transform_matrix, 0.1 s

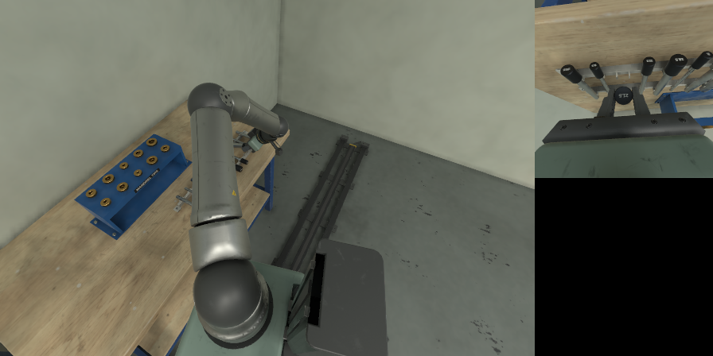R 209 -617 72, 62 -17 -77, 27 96 0, 29. Base. Camera -50 78 826, 14 -58 -80, -97 -24 0
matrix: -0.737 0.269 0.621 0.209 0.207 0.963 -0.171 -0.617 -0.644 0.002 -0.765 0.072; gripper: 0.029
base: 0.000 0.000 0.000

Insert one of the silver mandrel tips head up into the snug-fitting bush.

matrix: -0.821 0.269 0.504 0.218 0.229 0.963 -0.141 -0.621 -0.524 -0.001 -0.852 0.091; gripper: 0.000
